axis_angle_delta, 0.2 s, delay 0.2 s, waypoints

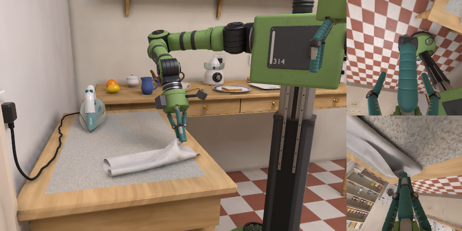R 403 -248 45, 30 40 -87, -73 -48 -48, 3. L 483 120 275, 0 0 -100, 0 -100 0, 102. Camera 1079 129 328, -83 -50 -26, -52 86 1

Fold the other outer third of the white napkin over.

right position: -0.4 -0.4 -2.0; rotation: 0.82 -0.57 0.09 1.2; gripper: 0.2
left position: 0.1 0.0 -0.1
